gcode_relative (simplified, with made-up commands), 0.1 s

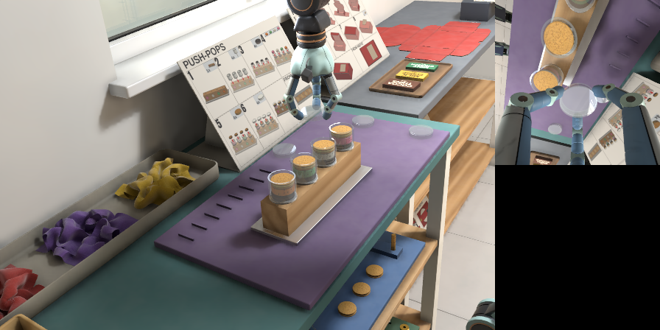R 464 37 165, 1 0 -100, 99 -12 1, 51, tips 0 -31 146, 29 17 146, -31 18 146. Base. Camera -99 985 651, 55 -68 -48, -81 -58 -10

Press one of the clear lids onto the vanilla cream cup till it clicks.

G91 G1 X-13.1 Y16.3 Z6.1 A0.4 B-0.3 C0.3 S36.2
